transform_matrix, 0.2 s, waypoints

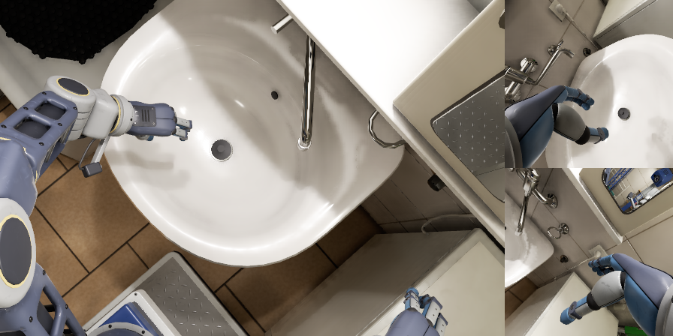R 568 -20 1245, 0 0 -100, 100 0 0, 81, tips 13 -10 103, 18 89 104, 3 90 105, -11 90 102. L 522 396 951, 4 -3 -100, -82 57 -5, 45, tips 12 -10 104, 20 -68 105, 6 -68 105, -9 -33 56. Camera 518 155 1861, 9 10 -99, 76 -65 0
right matrix: 0.000 1.000 -0.001 0.568 1.000 0.000 0.000 -0.020 0.000 -0.001 -1.000 1.245; gripper: 0.081; thumb: 0.013 -0.010 0.103; index: 0.018 0.089 0.104; middle: 0.003 0.090 0.105; ring: -0.011 0.090 0.102
left matrix: -0.574 -0.818 0.039 0.522 -0.819 0.573 -0.033 0.396 0.004 -0.051 -0.999 0.951; gripper: 0.045; thumb: 0.012 -0.010 0.104; index: 0.020 -0.068 0.105; middle: 0.006 -0.068 0.105; ring: -0.009 -0.033 0.056

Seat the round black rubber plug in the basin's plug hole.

done
